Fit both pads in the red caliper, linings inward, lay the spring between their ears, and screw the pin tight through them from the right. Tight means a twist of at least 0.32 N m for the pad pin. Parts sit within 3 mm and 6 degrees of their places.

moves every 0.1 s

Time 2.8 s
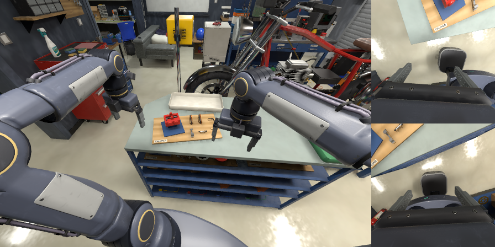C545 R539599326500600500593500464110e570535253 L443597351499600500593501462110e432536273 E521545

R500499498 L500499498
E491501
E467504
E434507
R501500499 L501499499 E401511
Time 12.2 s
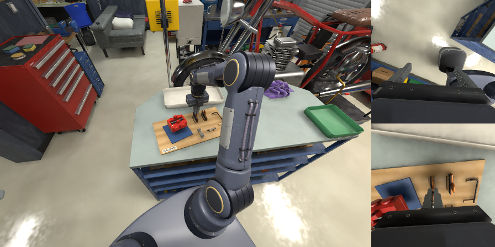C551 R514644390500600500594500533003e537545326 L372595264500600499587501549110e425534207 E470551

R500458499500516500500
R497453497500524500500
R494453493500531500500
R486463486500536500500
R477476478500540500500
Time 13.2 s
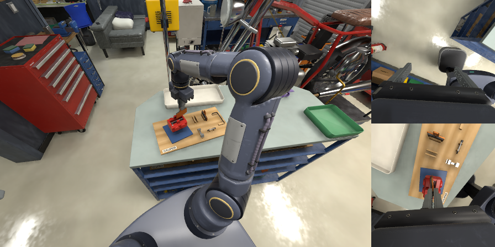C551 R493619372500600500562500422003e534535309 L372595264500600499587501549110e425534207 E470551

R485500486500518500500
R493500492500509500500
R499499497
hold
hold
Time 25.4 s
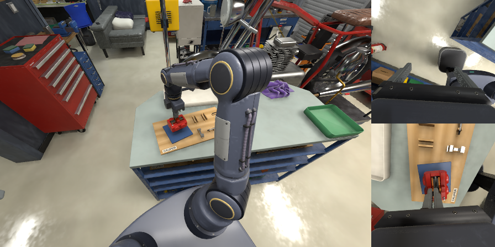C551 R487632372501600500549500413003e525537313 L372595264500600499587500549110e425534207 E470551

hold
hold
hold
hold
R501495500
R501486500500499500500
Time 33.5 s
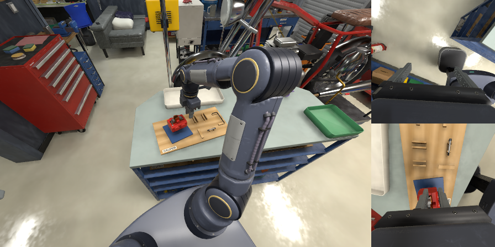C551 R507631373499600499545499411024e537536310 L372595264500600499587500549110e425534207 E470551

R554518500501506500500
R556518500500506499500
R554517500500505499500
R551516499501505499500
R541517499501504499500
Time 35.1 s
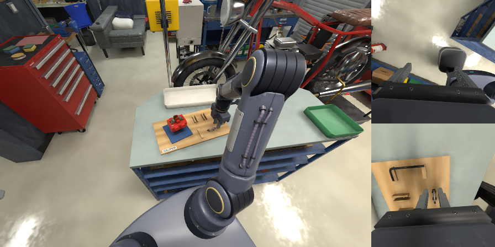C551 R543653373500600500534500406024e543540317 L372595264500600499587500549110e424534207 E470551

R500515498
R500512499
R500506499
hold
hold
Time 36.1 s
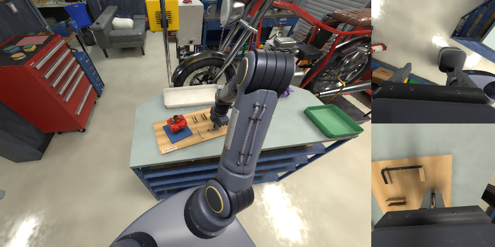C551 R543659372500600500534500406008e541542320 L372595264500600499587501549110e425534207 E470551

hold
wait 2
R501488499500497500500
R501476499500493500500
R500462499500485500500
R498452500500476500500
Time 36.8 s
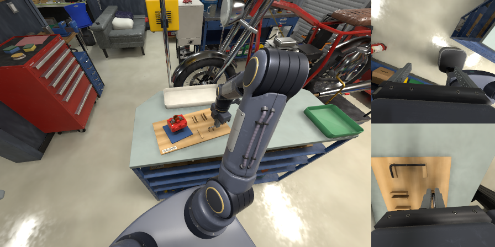C551 R543649372500600500545500411008e544538314 L372595264500600499587501549110e425534207 E470551

R491453502500471500500
R482461505500469500500
R467476509499469499500
R456487513499469499500
R448495516500469500500
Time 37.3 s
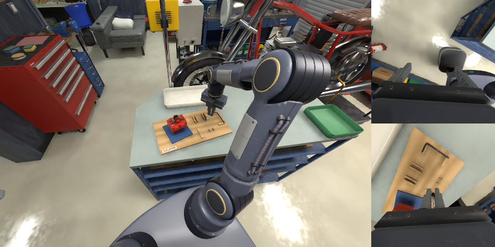C551 R530632377501600500586499448008e545537309 L372595264500600499587501549110e424534207 E470551

R444498516500469501500
R444500515500470500500
R445500515500470500500
R445500515500469500500
R445500516500469501500
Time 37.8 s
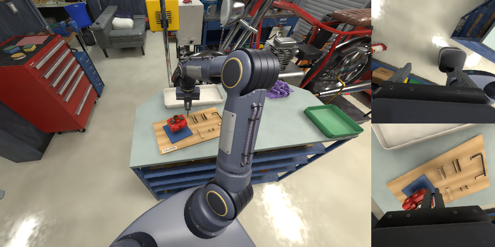C551 R499632386501600500600499504008e532542322 L372595264500600499587501549110e425534207 E470551

R447500516500471501500
R450500515500473501500
R460501511501478500500
R475502506501485500500
R489505499500492500500
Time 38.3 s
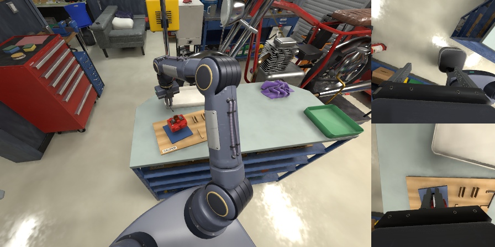C551 R476633392501600500588499547008e519550331 L372595264500600499587500549110e425534206 E470551

R500509493
R507507488
R509502485500500501500
R506499490
hold
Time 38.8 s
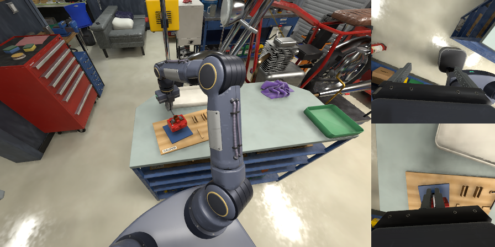C551 R477635387501600500587500549008e522548329 L372595264500600499587500549110e425534207 E470551

R501500499
hold
hold
hold
R502500498
R503500496
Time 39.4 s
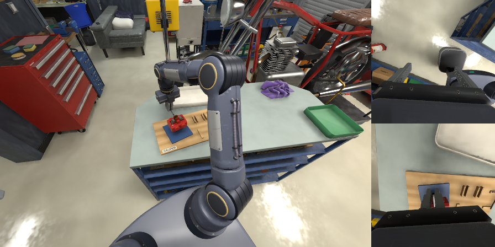C551 R478636387501600500587500549008e522548329 L372595264500600499587500549110e425534207 E470551

R504500495
R504499494
R503499494
R503499494
R504500494
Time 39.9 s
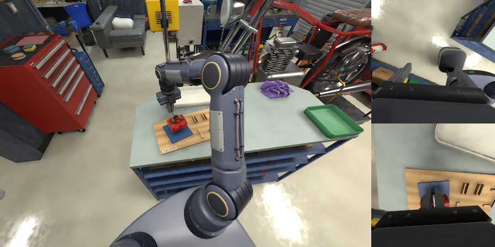C551 R479636384501600500587500549008e523546327 L372595264500600499587500549110e425534207 E470551

R504500495
R503499495
R503499494
R504499494
R504500494
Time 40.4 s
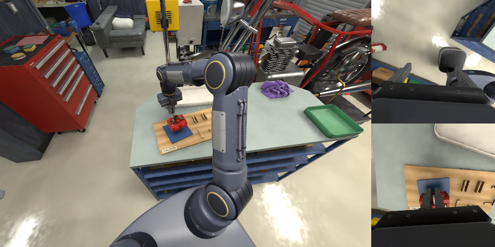C551 R481636382501600500587500549008e525545326 L372595264500600499587500549110e425534207 E470551

R503500494
R503499495
R504499494
R504499494
R503499494
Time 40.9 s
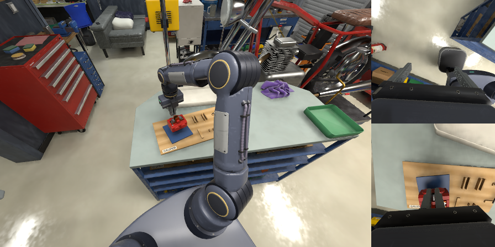C551 R482636379501600500587500549008e527543324 L372595264500600499587500549110e425534207 E470551

R503499494
R503499494
R503499495
R502500497
R502500497499500499500
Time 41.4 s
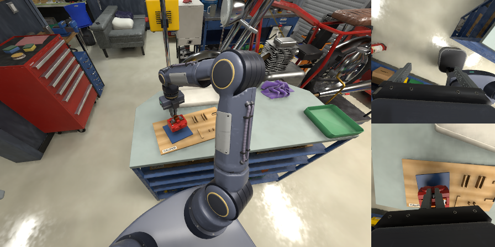C551 R483636377500600500587500549008e528542322 L372595264500600499587500549110e425534206 E470551

hold
hold
R501499499500500500500
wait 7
R501499499500500500514
R501499499500500500507
hold
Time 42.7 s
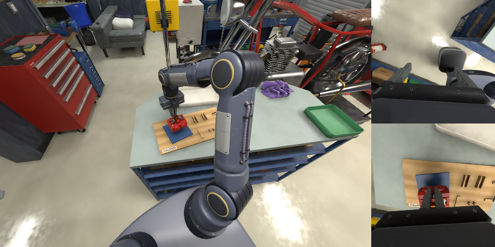C551 R483636377501600500587499549008e528542322 L372595264500600499587500549110e425534207 E470551

hold
hold
R500497500
R500495500500500501500
R501492500
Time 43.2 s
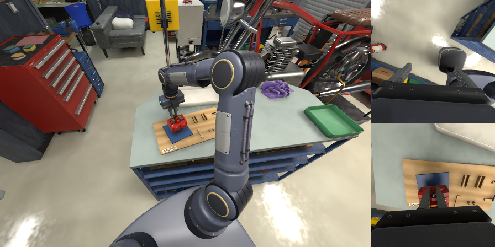C551 R483635377500600500587500549015e528542322 L372595264500600499587500549110e425534207 E470551

R504491500500500500485
R506494501
R508498503
R506502503
R503504501
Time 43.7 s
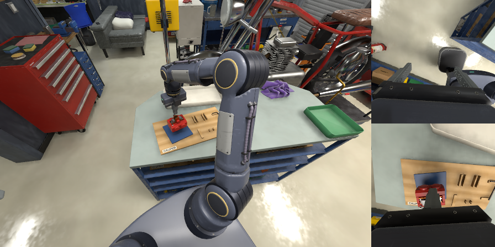C551 R485633379500600500587500549000e529542322 L372595264500600499587500549110e425534207 E470551

R497504497
R493502494
R488502492
R487502491
R490500493
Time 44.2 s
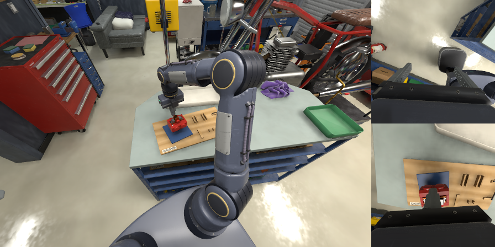C551 R482633377501600500587499549000e528542322 L372595264500600499587501549110e425534207 E470551

R496497497
R506497502
R517498508
R516501507
R507504503
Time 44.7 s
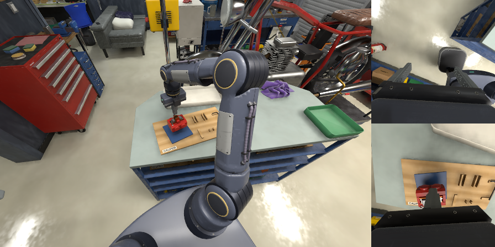C551 R485633378500600500587500549000e529542322 L372595264500600499587500549110e425534207 E470551

R497504497
R492502494
R488502492
R487502491
R490500493
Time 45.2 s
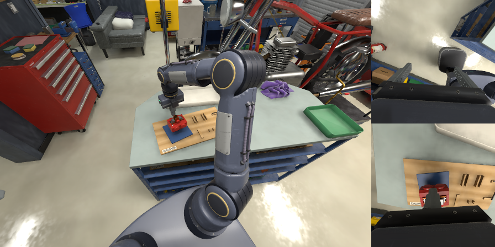C551 R482633377501600500587499549000e528542322 L372595264500600499587500549110e424534207 E470551

R496497496
R506496502
R517497508
R516501508
R507505503
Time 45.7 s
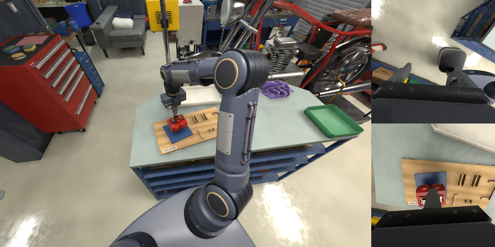C551 R486633378500600500587500549000e529542322 L372595264500600499587500549110e425534207 E470551

R497504498
R492502494
R487502492
R486502491
R490500494
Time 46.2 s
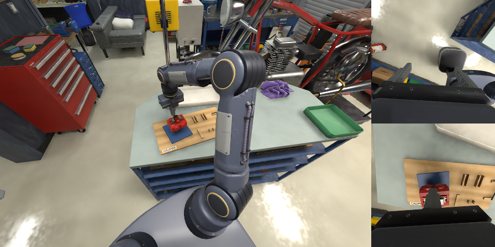C551 R482633377501600500587499549000e528542322 L372595264500600499587500549110e424534207 E470551

R496497497
R506497503
R517498508
R516501507
R507504502
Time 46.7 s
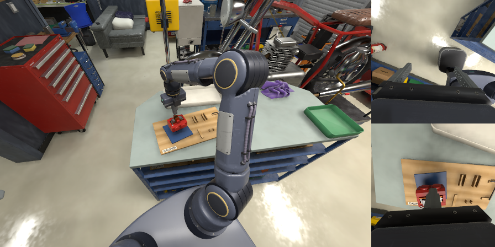C551 R485633378500600500587500549000e529542322 L372595264500600499587500549110e425534207 E470551

R498504498
R492502495
R488502492
R485502490
R489500492
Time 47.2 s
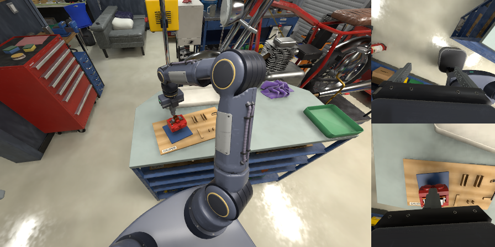C551 R482633377501600500587499549000e527542322 L372595264500600499587501549110e424534207 E470551

R496497496
R507496503
R517497508
R516501508
R507504503
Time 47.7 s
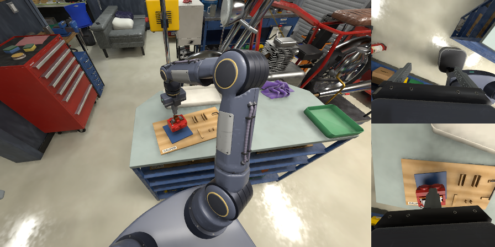C551 R485633378500600500587500549000e529542322 L372595264500600499587500549110e425534207 E470551

R497504498
R492502494
R488501492
R485501490
R487500491
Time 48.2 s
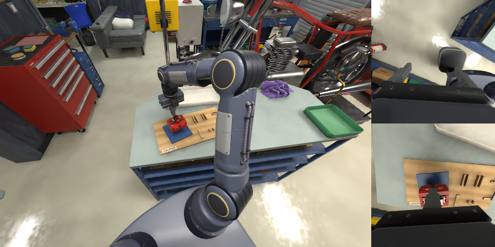C551 R482633377501600500587499549000e527542322 L372595264500600499587501549110e424534207 E470551

R491497494
R494497496
R499497498
hold
hold
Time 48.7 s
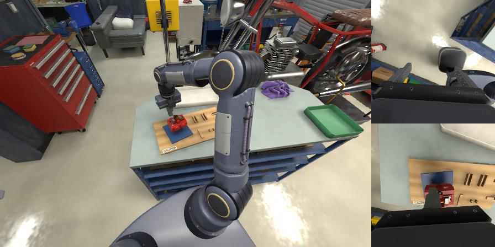C551 R479632375501600500587499549000e527542321 L372595264500600499587500549110e425534207 E470551

hold
hold
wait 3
R513499506
R524500512
R519502509
